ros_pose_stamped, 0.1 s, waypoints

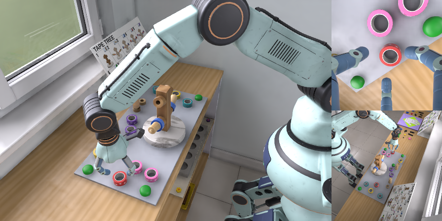R 482 279 78, 1 -14 -99, -34 93 -14, 62, tips 0 -39 147, 34 19 147, -34 19 147. Base. Camera 147 674 708, 31 -71 -63, -92 -40 -1
pose: {position: {x: 0.4816, y: 0.2789, z: 0.0778}, orientation: {x: 0.170, y: -0.983, z: 0.072, w: 0.008}}
gripper: {position: 0.0619}
thumb: {thumb_x: 0.0000, thumb_y: -0.0388, thumb_z: 0.1468}
index: {index_x: 0.0339, index_y: 0.0191, index_z: 0.1469}
middle: {middle_x: -0.0341, middle_y: 0.0192, middle_z: 0.1466}
base: {forward: 0.0000, left: 0.0000, turn_left: 0.000}

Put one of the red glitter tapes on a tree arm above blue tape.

pose: {position: {x: 0.4844, y: 0.2856, z: 0.0733}, orientation: {x: 0.184, y: -0.983, z: 0.008, w: 0.004}}
gripper: {position: 0.0631}
thumb: {thumb_x: 0.0000, thumb_y: -0.0398, thumb_z: 0.1463}
index: {index_x: 0.0342, index_y: 0.0192, index_z: 0.1469}
middle: {middle_x: -0.0345, middle_y: 0.0202, middle_z: 0.1460}
base: {forward: 0.0000, left: 0.0003, turn_left: 0.001}
